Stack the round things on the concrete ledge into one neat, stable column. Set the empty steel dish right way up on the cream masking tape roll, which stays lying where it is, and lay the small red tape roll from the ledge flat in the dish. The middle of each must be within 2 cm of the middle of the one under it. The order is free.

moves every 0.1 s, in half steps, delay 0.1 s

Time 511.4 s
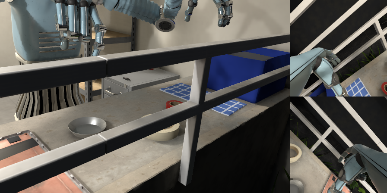C521 R466527388490599491576501435054t516535628i516641627m507569582r490563572l479561563e383523393 L548512465500600500432500573108t516477626i525345627m507345627r489344622l472344603e524519546

R522554520483476519500i500488500
R521554518483476517500i500488500
R519554518483476517500t500504498i500488500
R519554518483476519500t500505499i500488500 L498498501
R520552520483476519500t500511500i500488500
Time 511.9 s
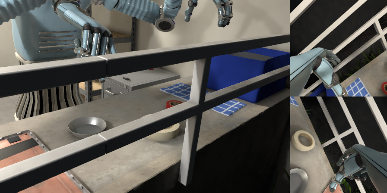C521 R472542392477593471588507453035t516543628i516621627m507569582r490563572l479561563e384523393 L548512465500600500432500573108t516477626i525345627m507345627r489344622l472344603e524519547

R520552520483476519500t500512500i500488500
R519554518485476518500t500512499i500495500
R519554518485476518500t500512499i500495500
R518554519483476517500t499512499i500496500
R518554519483476517500t499511501
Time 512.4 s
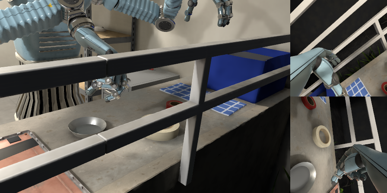C521 R477556397470582451594518472012t517561627i516608627m507570582r490563572l479561563e389526395 L548512465500600500432500573108t516477626i525345627m507345627r489344622l472344603e524519547

R518556519483476519500t499510500i500499500e521520511
R518552519485478518500i501491498m500499498r500500498l501500498e524520513
R515548518487480516500t498499500i500498500m500500499r500500499l501500500
R510532511489486510500t499503498
R504514505t499506499i501495500m500500498r500500498l501500499
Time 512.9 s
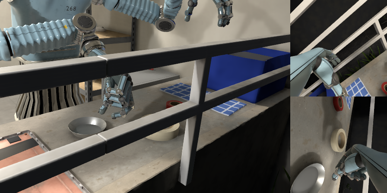C521 R481570401469568433594530487000t518570628i517604627m507569582r491563571l479561562e395530397 L548512465500600500432500573108t516477626i525345627m507345627r489344622l472344603e524519547

R501502502500498500500t499503498i499500500m501500500r500501500l501500500
Rt499503500i501495499m500499499r500500499l500500499
Rt498498500i499502500m500499500r500500501l500500501
R494514502t498499500
R489540504
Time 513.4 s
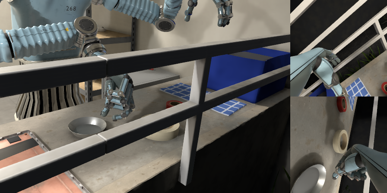C521 R482571401470567432595531489000t518572627i517604627m507569582r491563572l479561562e396531398 L548512465500600500432500573108t516477626i525345627m507345627r489344622l472344603e524519547

R484550504
R486540503t499504498
R490524502t498499499
hold
hold
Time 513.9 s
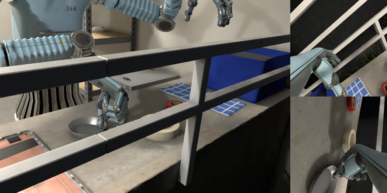C521 R479580402470567432594531489000t517574626i517605627m507568581r491563572l479561562e392535400 L548512465500600500432500573108t516477626i525345627m507345627r489344622l472344603e524519547

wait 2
Rt499505500i500495500
Rt500506500
Rt500506500i501495500
Rt500503499i501495500
Rt499500499
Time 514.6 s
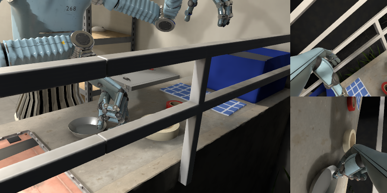C521 R479580402470567432594531489000t517575627i517603627m507570581r491563572l479561562e391535400 L548512465500600500432500573108t516477626i525345627m507345627r489344622l472344603e524519547

Rt499502499i500495500
Rt498499499i500495500
Rt498505499i500495500
Rt499505499i501495500
Ri500496500
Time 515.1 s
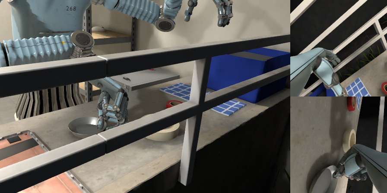C521 R479580402470567432594531489000t517576627i518597628m507570581r491563572l479561562e392535400 L548512465500600500432500573108t516477626i525345627m507345627r489344622l472344603e524519547

Rt499501500i500497500
Rt499498500i501495498r500500499
Rt499507497i502486495m500498497r500500497l501500497
Rt500516493i504478491m500499496r500499496
Rt501517492i504480492m500499496r500499496l501500496
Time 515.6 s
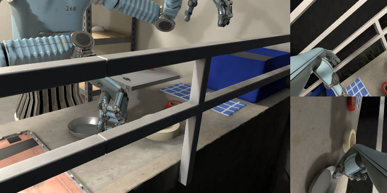C521 R479580402470567432594531489000t518575627i519591626m507570580r491563570l479561561e392535400 L548512465500600500432500573108t516477626i525345627m507345627r489344622l472344603e524519547

Rt501519490i505478491m500499496r499500496l501500497
Ri504478491m500499496r499500496l501500497
Rr499500496l500500497
R500500500t501518492m500499496r500500496l500500497
Rm500499496r500500496l500500497
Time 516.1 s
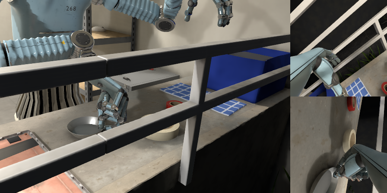C521 R479580402470567432594531489000t517577626i519589626m507570577r491561564l479561556e392535400 L548512465500600500432500573108t516477626i525345627m507345627r489344622l472344603e524519547

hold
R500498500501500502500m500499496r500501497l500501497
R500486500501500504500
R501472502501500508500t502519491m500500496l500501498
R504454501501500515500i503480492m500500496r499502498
